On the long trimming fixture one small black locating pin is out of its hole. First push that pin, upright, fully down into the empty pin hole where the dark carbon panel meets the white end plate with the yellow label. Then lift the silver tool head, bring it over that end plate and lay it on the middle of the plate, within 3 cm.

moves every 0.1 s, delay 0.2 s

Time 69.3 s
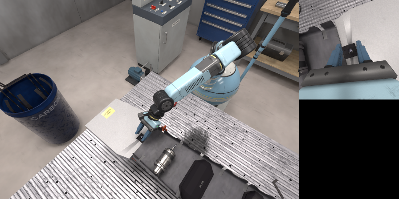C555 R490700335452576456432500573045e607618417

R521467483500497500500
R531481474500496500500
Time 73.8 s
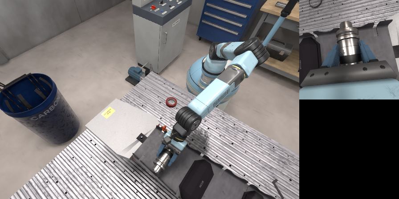C555 R519693305460577450422500562057e621623409

R466490531
R462494535
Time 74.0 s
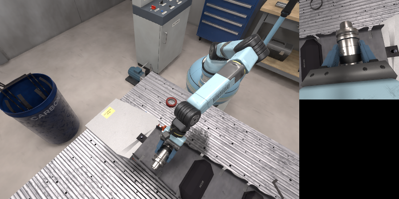C555 R516687308460577450422500562057e620621411

R461493537e476491514
R460493539
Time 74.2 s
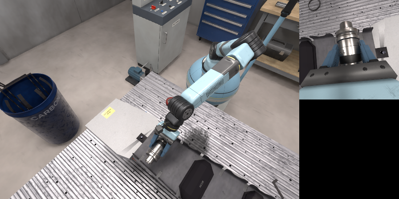C555 R508686314460577450422500562057e615618414

R461494538499500501500
R460494538
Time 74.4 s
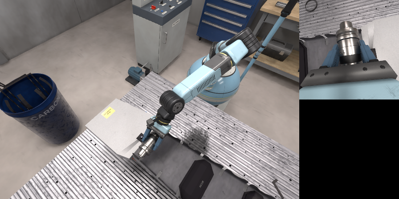C555 R500686321460577450422500562057e610617417

R461493538
R460494538
